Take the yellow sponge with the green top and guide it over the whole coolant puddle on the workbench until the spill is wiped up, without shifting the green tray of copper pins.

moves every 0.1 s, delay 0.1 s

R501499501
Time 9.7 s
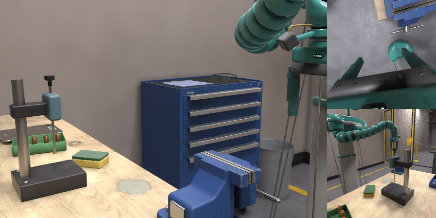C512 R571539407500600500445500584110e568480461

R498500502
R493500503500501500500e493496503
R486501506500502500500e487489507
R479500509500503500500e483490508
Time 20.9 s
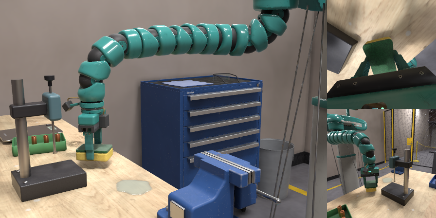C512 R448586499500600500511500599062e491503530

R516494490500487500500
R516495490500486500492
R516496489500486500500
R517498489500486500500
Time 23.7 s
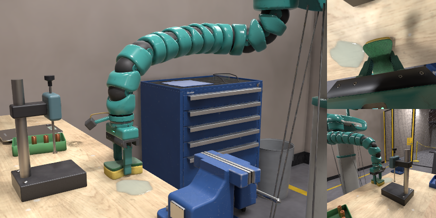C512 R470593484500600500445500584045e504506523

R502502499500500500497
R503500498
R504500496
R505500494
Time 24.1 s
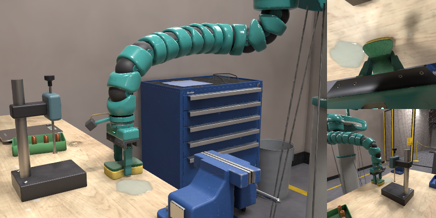C512 R471593483500600500445500584045e504506523

R506500492
R507500491
R507500491
R507500491
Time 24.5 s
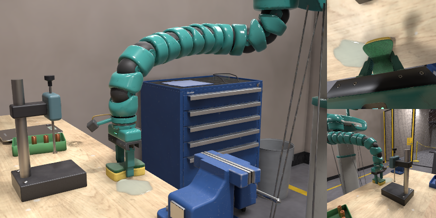C512 R473593480500600500445500584044e505506521

R507500491
R507501491
R506501492
R507500492
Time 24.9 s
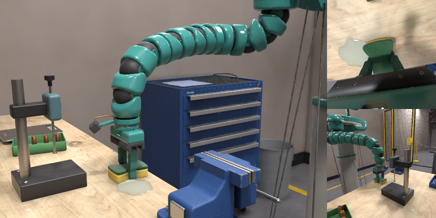C512 R475593477500600500445500584044e506506518

R507500491
R507501491
R507501491
R508500491
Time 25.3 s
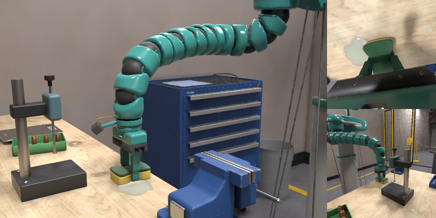C512 R476593474500600500445500583044e507507515

R508501491
R507501492
R507501492
R507501491
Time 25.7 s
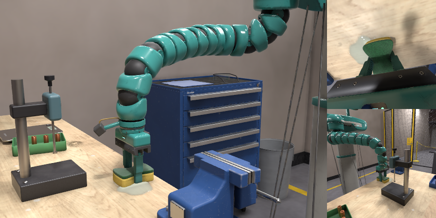C512 R479593470500600500445500584044e508507513

R507501491
R508501491
R508501491
R508501491
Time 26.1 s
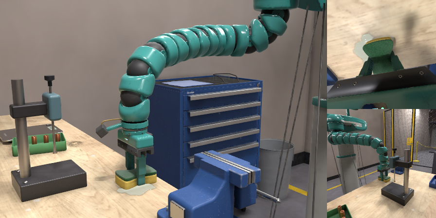C512 R481593467500600500445500584044e509507510

R507501492
R507501491
R508501491
R508501491
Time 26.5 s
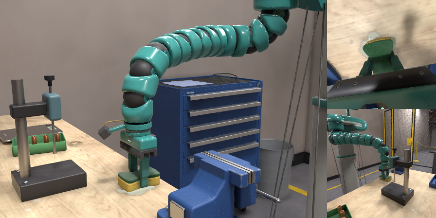C512 R483593463500600500445500584044e511508507

R507501491
R507501491
R507501491
R507500491
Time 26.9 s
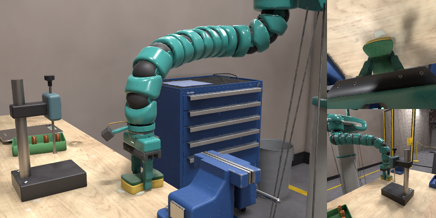C512 R486593460500600500445500584045e512508505

R507500490
R507501490
R506500490
R507500490
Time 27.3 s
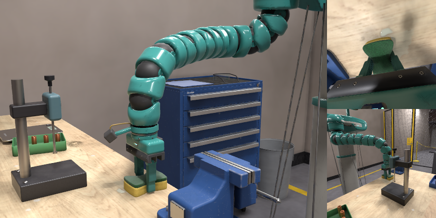C512 R488593457500600500445500584045e514509502

R506500490
R506500491
R506500491
R507500490
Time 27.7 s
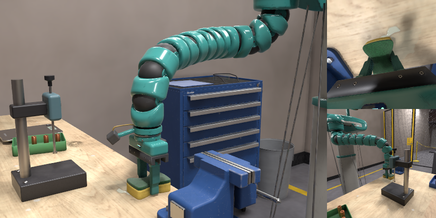C512 R490593454500600500445500584045e515509499

R507500490
R506500491
R505500493
R505500494
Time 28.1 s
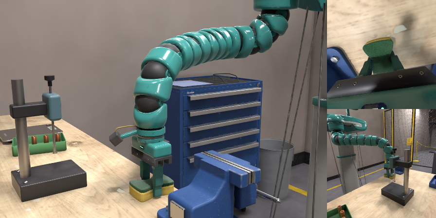C512 R492593450500600500445500584045e517510497

hold
R503500498
R502500499
hold
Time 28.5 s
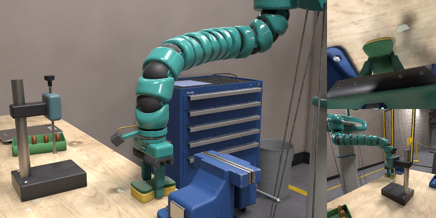C512 R493593449500600500445500584045e517510496

hold
R501500499
R500500497
R498501495
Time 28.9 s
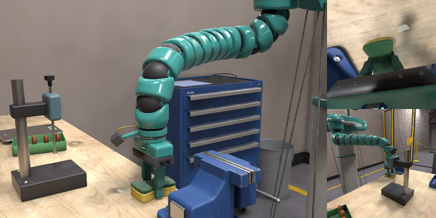C512 R493593449500600500445500584044e517510495

R497501494
R496501494
R494501493
R493501492500500500500
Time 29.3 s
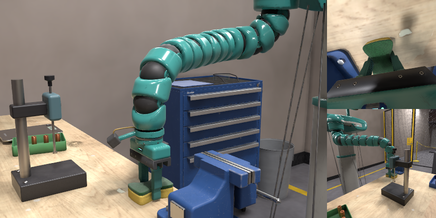C512 R491593446500600500445500584044e517511493

R491501493
R490500494
R489500497
R490500501
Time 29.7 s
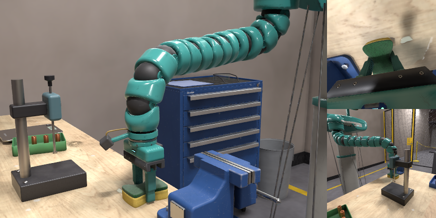C512 R487593444501600500445500584044e516513489

R490500505
R491500507
R492500509
R493500511
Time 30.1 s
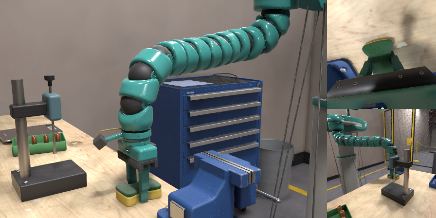C512 R484593445501600500445501583044e515513489

R494500511
R494500511
R493500511
R494500511
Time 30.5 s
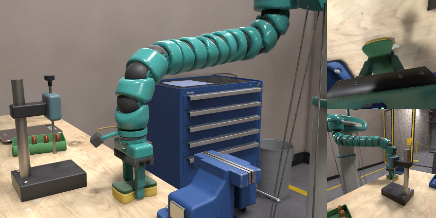C512 R481593449500600500445500583044e512513492

R494500511
R494500511
R494500511
R494500511
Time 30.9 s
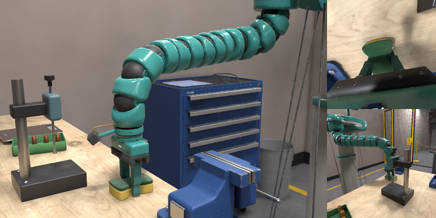C512 R478593454500600500445500584044e510512496

R494500511
R494501511
R495501511
R495500511
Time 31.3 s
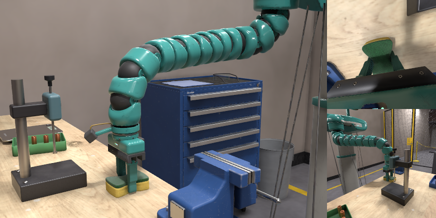C512 R476593457500600499445501583044e508511499

R495501511
R496501511
R496501511
R495501511
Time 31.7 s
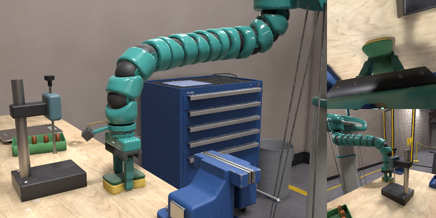C512 R473593461500600499445501583044e506511503

R495501511
R495501511
R494500512
R494500512
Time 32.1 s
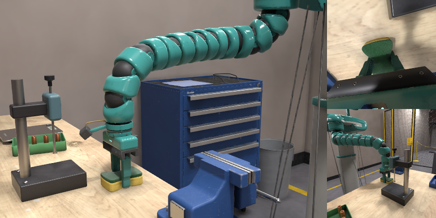C512 R471593465500600499445501583045e505510506

R494500511
R494500510
R494500510
R493499511
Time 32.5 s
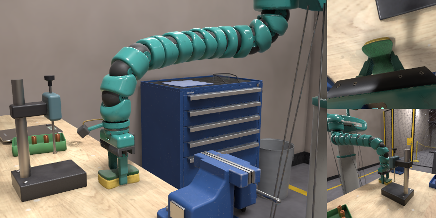C512 R469594469501600499445501583045e503509509

R493499511
R494500510
R494500509
R493499510
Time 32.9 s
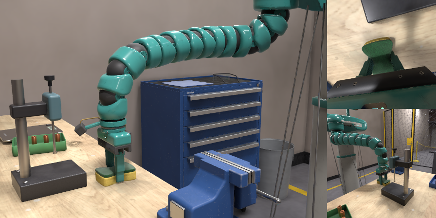C512 R466593473501600499445501583045e501508512

R493500511
R494500510
R495500509
R496500508
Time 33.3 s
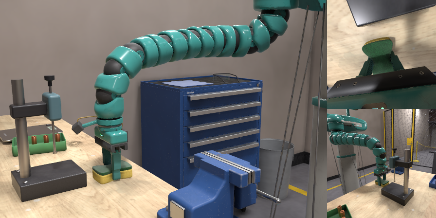C512 R464593477500600499445501584045e500508514

R497500506
R498500504
hold
hold
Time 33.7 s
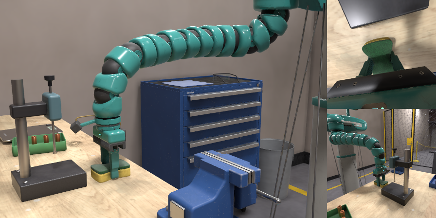C512 R462593479500600499445501584045e499508516

R501500501
hold
R502500501
R505500501
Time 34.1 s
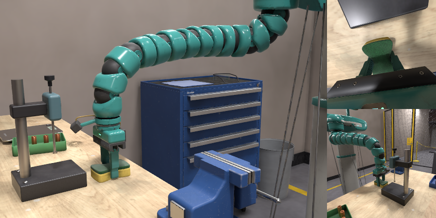C512 R462593479500600500445501584045e499508516

R509500500
R513501500
R517501498
R518500497
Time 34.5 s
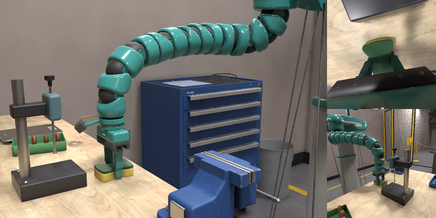C512 R465594479500600500445500584044e500506516

R518500494
R517500491500500500500
R515500489
R515500487
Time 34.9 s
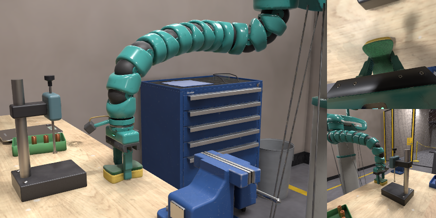C512 R472593477499600500445500584044e504504516

R514500486
R513501485
R512501484
R512500484
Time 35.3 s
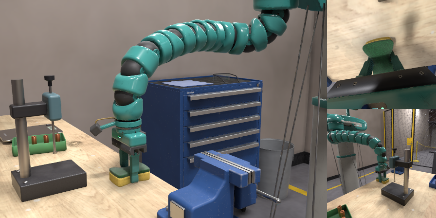C512 R477594471500600500445500584044e506504512

R512500484
R512501484
R511501484
R511500484
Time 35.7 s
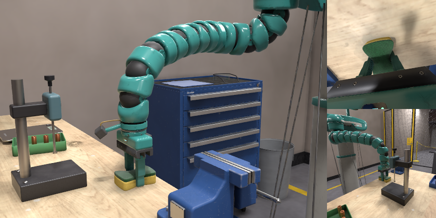C512 R481594466500600500445500584045e509505507

R512500484
R512500484
R512500484
R511500483
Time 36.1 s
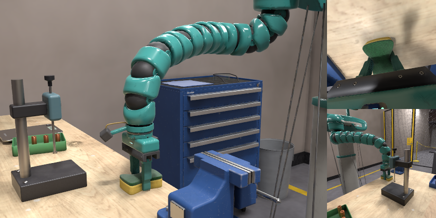C512 R485594460500600500445500584045e512505503

R508500482
R504500481
R499500483
R494501487
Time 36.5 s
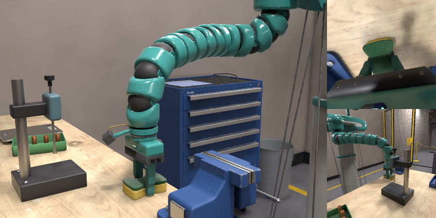C512 R487593453500600500445500584044e514507497

R489500493
R484500500
R484500507
R487500511
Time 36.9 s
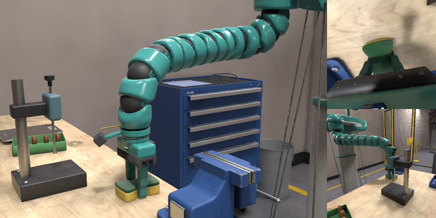C512 R482594451500600500445500584044e512511494

R489500514
R492501516
R493501516
R492500517
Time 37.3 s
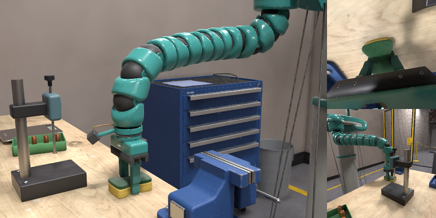C512 R478594455500600500445500583045e509510498

R491500516
R490499516
R491499515
R491500515
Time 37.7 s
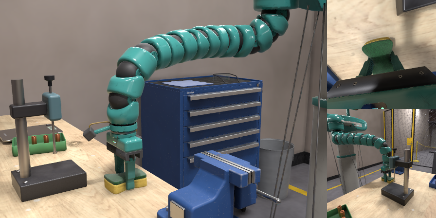C512 R474594463500600500445500584045e506508503

R492500515
R492500515
R491500515
R492500514
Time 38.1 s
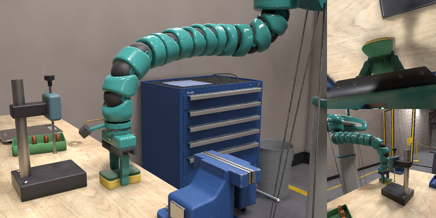C512 R470594469500600500445500584045e503507507

R492500514
R491500515
R491500514
R492500513
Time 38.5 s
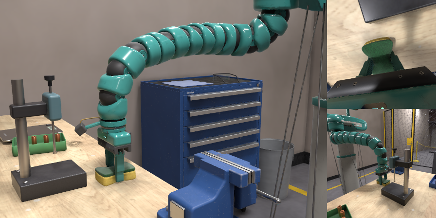C512 R466594475500600500445500583045e501506511

R494500511
R496499509
R497499505
hold
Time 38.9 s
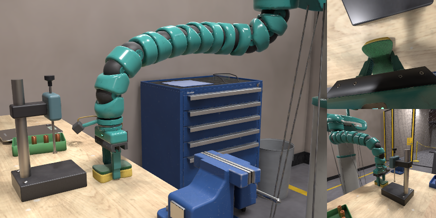C512 R463594479500600500445500584045e499505515

R500500501
hold
hold
R500497500
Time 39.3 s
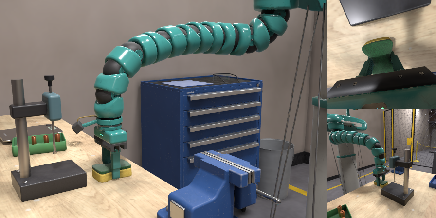C512 R463594479500600500445500583045e499505515

R499494501501501501500
R498490503
R498487504500501501500
R495486507500503500500
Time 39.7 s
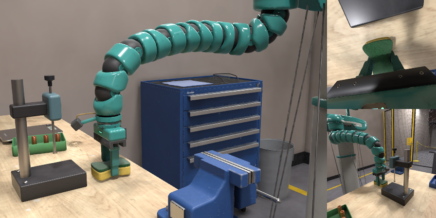C512 R462591480499600500446499584044e499504515

R494488509500505500500
R493491511500508500500
R492493512500510500500e494503510
R492494511500512500500
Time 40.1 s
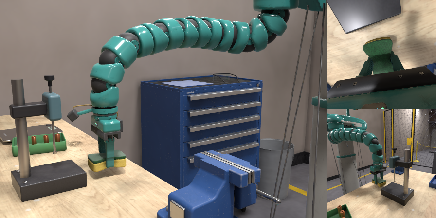C512 R459587483499600500452499588044e497499518

R492495513500514500500
R490495513500516500500
R490497513500516500500e493510511
R491499513500517500500e494511511
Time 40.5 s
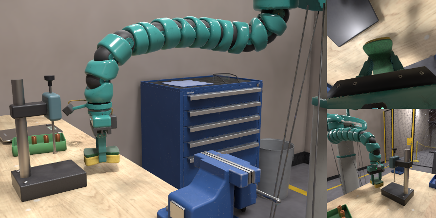C512 R454585489500600500474500596044e494499522

R491499514500517501500
R491500513500517501500
R491501512500517500500
R490503512500516500500
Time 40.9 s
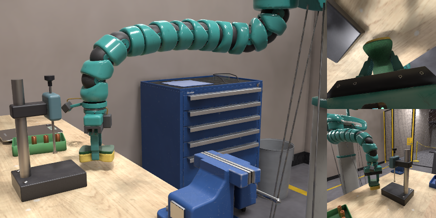C512 R450586495499600500498500600044e492500526

R490504512500514501500
R491506512500513501500
R493507511500511501500
R495509509500509500500
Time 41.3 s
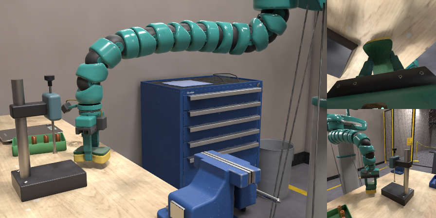C512 R445589500500600500519500598044e489502528

R497510506500507500500
R499509504
R501507503
hold
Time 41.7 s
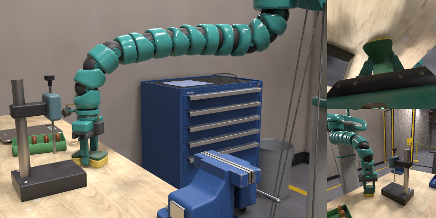C512 R443593503500600500527500596044e488506529

R503501500500501500500
hold
hold
R502500499500500500540
